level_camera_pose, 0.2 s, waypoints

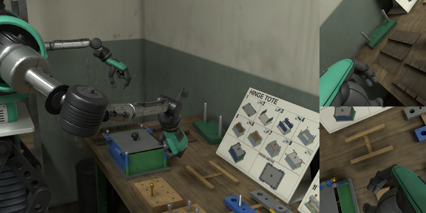R 19 524 1192, -47 62 63, 75 66 -9, 27, tips 15 26 124, 24 67 126, 7 68 126, -10 41 66, -22 39 60. L -192 462 1764, 0 100 0, -100 0 0, 31, tips 15 -24 124, 23 -70 125, 6 -70 125, -10 -40 66, -21 -39 60. Base. Camera 664, 0 31 95, 100 0 0
R505631548453562563575566491027t500500500i500500500m500500500r500500500l500500500 L452615691500600500400500500031t500500500i500500500m500500500r500500500l500500500 B500500500

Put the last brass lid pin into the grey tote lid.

R501631538462581544588547490027t500501500i500499500r500499500 L452615691500600500400500501030
